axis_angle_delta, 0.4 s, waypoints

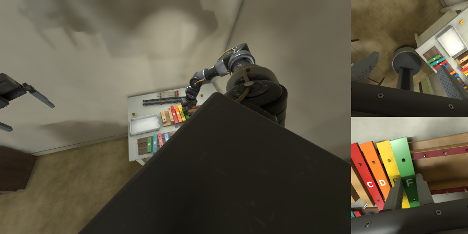R 395 -514 70, 10 14 -98, -56 -81 -18, 24. L 590 102 503, 0 0 -100, 0 -100 0, 110. Base. Head -49 57. Camera 97 -53 819, 36 -41 -84, -75 -66 0

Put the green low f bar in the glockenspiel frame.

right position: -0.1 -0.2 -0.5; gripper: 0.0
left position: 0.0 0.0 0.0
base: 0.0 0.0 0.0
head: 0.1 0.0
